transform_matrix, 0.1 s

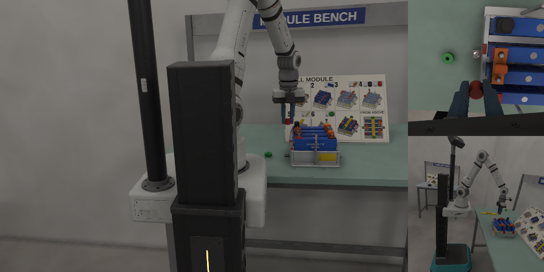R 436 -201 153, 1 1 -100, 14 -99 0, 19. Base. Camera -898 -154 532, 93 20 -31, 19 -98 -6
matrix: 0.990 0.142 0.008 0.436 0.142 -0.990 0.005 -0.201 0.009 -0.004 -1.000 0.153; gripper: 0.019
base: 0.000 0.000 0.000

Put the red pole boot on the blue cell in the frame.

matrix: 0.990 0.143 0.000 0.399 0.143 -0.990 0.000 -0.233 0.000 0.000 -1.000 0.160; gripper: 0.000
